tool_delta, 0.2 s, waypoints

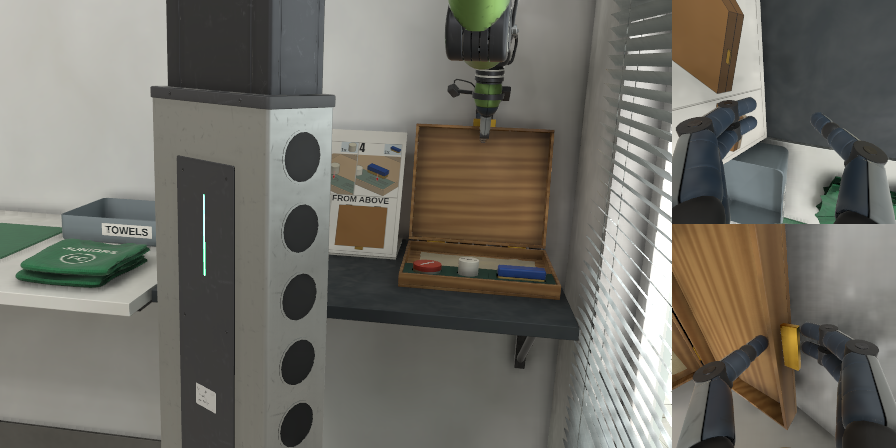R 339 143 1617, 13 69 72, 11 -73 68, 36, tips 0 -26 146, 12 26 147, -12 27 147. L -177 343 1512, 3 98 20, -22 20 -95, 59, tips 0 39 145, 12 -38 147, -12 -38 147. Base. Camera 429, 1 23 97, 100 -3 0

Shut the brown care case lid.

R500500505500500500493t500506498i500496499m500496499 L500500500500500500499t500500500i500500500m500500500 B500500500
